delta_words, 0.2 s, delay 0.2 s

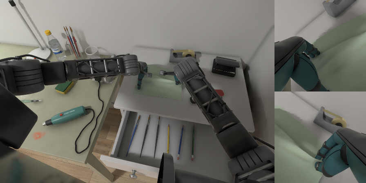R 163 620 505, 0 100 1, 29 -1 96, 0, tips 16 43 122, 21 56 125, 4 55 124, -12 52 122. L -9 649 562, 0 100 1, -29 1 -96, 96, tips 15 12 123, 22 -106 124, 4 -110 125, -13 -107 122. Base. Camera 1523, -4 80 59, 100 5 0

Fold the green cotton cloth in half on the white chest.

R near 1t500506498i499494498m500499500r500500500 L left 1 up 10 near 2 tipnear 1t500495501i499503501m500508502r500503500 B500500500
